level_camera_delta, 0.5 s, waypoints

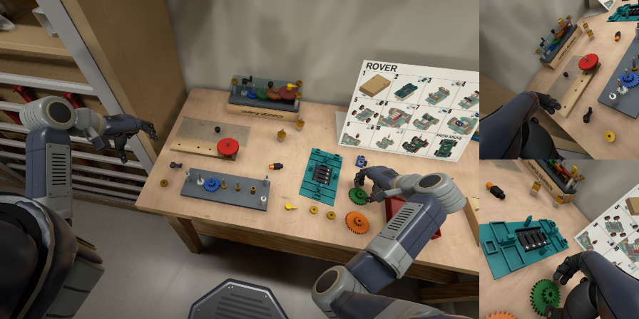R 391 641 326, 0 100 0, -14 0 99, 40, tips 15 19 124, 24 74 125, 6 75 125, -10 40 66, -22 39 60. L -293 522 405, 0 100 0, -60 0 -80, 90, tips 15 6 124, 24 -99 125, 7 -99 125, -10 -40 66, -21 -39 59. Base. Head 12 55. Camera 685, 0 82 57, 100 0 0

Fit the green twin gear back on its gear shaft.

R500520499500499500501t500500500i500501500m500500500r500500500l500500500 L500500500500500500501t500500500i500499500m500500500r500500500l500499499 B500500500 E500500
